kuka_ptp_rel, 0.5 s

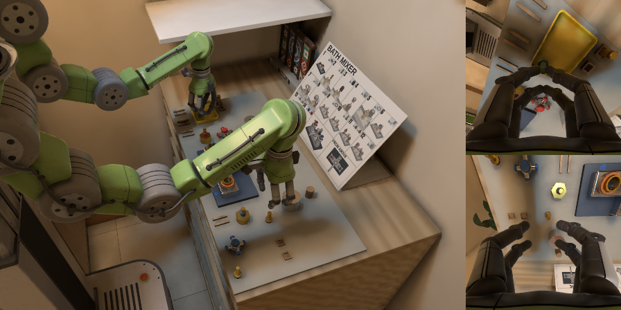R joints -4 18 26 73 107 163 20, 564 -168 152, 0 0 -100, 0 100 0, 41, tips 19 -29 147, 18 29 147, -18 29 147, -18 -29 146. L joints 15 -1 45 60 48 -131 -117, 510 315 70, -1 0 -100, 87 50 -1, 5, tips 19 10 147, 18 -11 147, -18 -5 145, -18 5 145. Torso joints 842. Base. Camera 280 -682 896, 22 66 -72, 95 -32 0

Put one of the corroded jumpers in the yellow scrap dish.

R: GRIP(41.6)
L: PTP_REL {A1 -0.08, A2 0.56, A3 -2.58, A4 -0.11, A5 -2.28, A6 3.56, A7 -2.21}
L: GRIP(0.0)
